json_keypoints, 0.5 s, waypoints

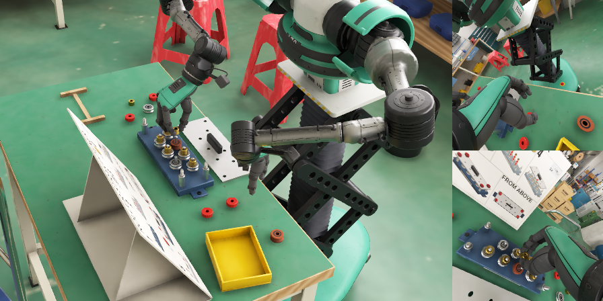R 465 1 107, 0 0 -100, 100 0 0, 10, tips 15 30 124, 24 55 126, 7 55 126, -9 40 59, -21 39 53. L 373 254 94, 0 1 -100, 71 71 1, 41, tips 15 -18 124, 24 -75 126, 7 -75 125, -10 -40 66, -21 -39 60. Base. Camera 997 1160 1053, -40 -67 -62, -88 48 5
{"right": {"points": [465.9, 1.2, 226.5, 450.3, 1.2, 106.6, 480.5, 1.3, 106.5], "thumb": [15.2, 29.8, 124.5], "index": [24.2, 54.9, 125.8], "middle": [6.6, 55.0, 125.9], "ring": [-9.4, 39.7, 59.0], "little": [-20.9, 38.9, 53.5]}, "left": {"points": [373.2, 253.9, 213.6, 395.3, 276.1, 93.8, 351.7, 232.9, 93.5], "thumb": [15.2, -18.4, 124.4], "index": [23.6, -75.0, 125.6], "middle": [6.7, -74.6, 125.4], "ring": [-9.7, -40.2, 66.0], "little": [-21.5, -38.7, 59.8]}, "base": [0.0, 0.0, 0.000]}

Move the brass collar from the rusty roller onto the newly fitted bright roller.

{"right": {"points": [487.6, 50.2, 197.5, 476.9, 50.2, 77.6, 496.9, 50.3, 77.5], "thumb": [15.8, 43.3, 121.4], "index": [22.2, 48.0, 123.8], "middle": [5.6, 48.5, 122.9], "ring": [-10.4, 41.5, 56.8], "little": [-21.1, 40.4, 51.9]}, "left": {"points": [373.5, 254.7, 212.6, 395.4, 276.9, 92.7, 351.9, 233.6, 92.4], "thumb": [14.4, -18.5, 124.4], "index": [24.3, -75.4, 125.6], "middle": [6.7, -73.7, 125.3], "ring": [-9.8, -40.1, 65.9], "little": [-21.3, -38.7, 59.9]}, "base": [0.3, 0.2, 0.001]}
